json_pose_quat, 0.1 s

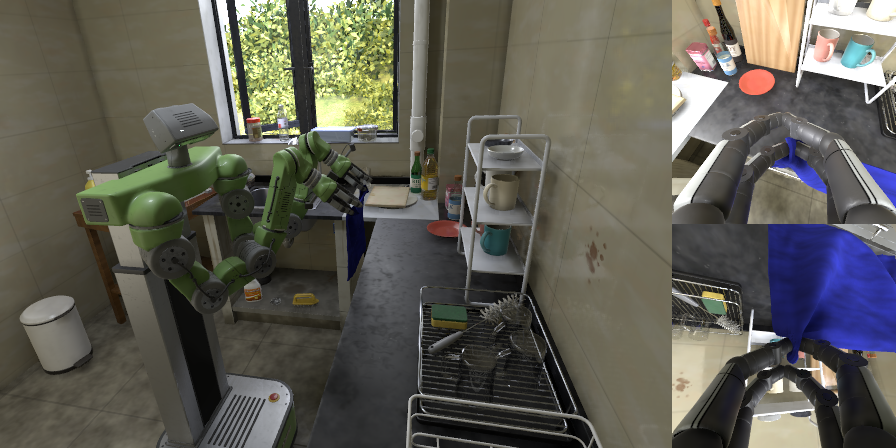R 508 163 302, 73 23 -64, -30 95 0, 1, tips 19 3 144, 18 20 145, -18 4 147, -18 -5 147. L 507 414 304, 74 22 -64, 28 -96 -1, 0, tips 19 3 147, 18 -7 149, -18 1 144, -18 18 146. Camera 715 -945 739, -22 89 -40, 98 21 -5
{"right": {"position": [0.508, 0.163, 0.302], "rotation": [0.419, -0.139, 0.895, 0.063], "gripper": 0.001, "thumb": [0.019, 0.003, 0.144], "index": [0.018, 0.020, 0.145], "middle": [-0.018, 0.004, 0.147], "ring": [-0.018, -0.005, 0.147]}, "left": {"position": [0.507, 0.414, 0.304], "rotation": [0.063, -0.897, -0.125, -0.420], "gripper": 0.000, "thumb": [0.019, 0.003, 0.147], "index": [0.018, -0.007, 0.149], "middle": [-0.018, 0.001, 0.144], "ring": [-0.018, 0.018, 0.146]}}

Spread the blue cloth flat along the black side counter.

{"right": {"rotation": [0.418, -0.139, 0.895, 0.062], "gripper": 0.000, "thumb": [0.018, 0.023, 0.130], "index": [0.018, -0.014, 0.128], "middle": [-0.018, -0.034, 0.120], "ring": [-0.018, 0.032, 0.121]}, "left": {"thumb": [0.019, -0.025, 0.130], "index": [0.018, 0.034, 0.120], "middle": [-0.018, 0.029, 0.123], "ring": [-0.018, -0.017, 0.127]}}
